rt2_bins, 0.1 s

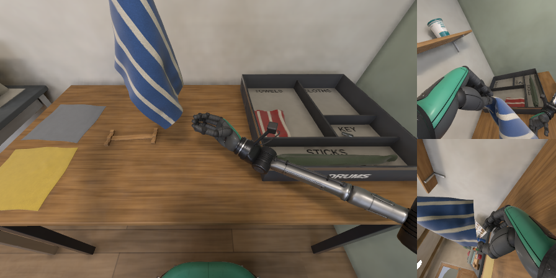R 487 31 198, -10 94 33, 98 14 -11, 30, tips 15 24 124, 21 69 125, 4 69 125, -13 70 121, -28 72 109. L 555 145 596, -4 -51 -86, -41 79 -45, 0, tips 11 -39 125, 20 -50 126, 2 -49 126, -12 -47 122, -28 -49 109. Base. Head 0 43. Camera 120 0 534, 67 0 -74, 0 -100 0

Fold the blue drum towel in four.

0 128 133 128 128 136 126 176 128 128 128 128 128 128 128 128 128 128 128 128 128 128 128 128 128 128 128 128 128 255 128 128 128 128 128 128 128 128 128 128 128 128 128 128 128 128 128 128 128 128
